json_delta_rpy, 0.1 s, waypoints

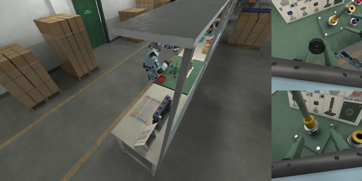R 432 -83 927, 78 31 -54, 37 -93 0, 69. L 461 156 1084, 30 -38 -88, -77 -63 0, 38. Base. Camera 441 -2267 2272, -28 67 -69, 94 32 -7

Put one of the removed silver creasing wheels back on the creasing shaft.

{"right": {"position": {"x": -17.2, "y": -37.5, "z": -1.4}, "rotation": {"roll": -0.1, "pitch": 0.0, "yaw": -3.8}, "grip": 0.66}, "left": {"position": {"x": -0.2, "y": -0.6, "z": 0.8}, "rotation": {"roll": -0.1, "pitch": 0.1, "yaw": 0.4}, "grip": 0.30}, "base": {"forward": -0.7, "left": 0.3, "turn_left": 0.0}}
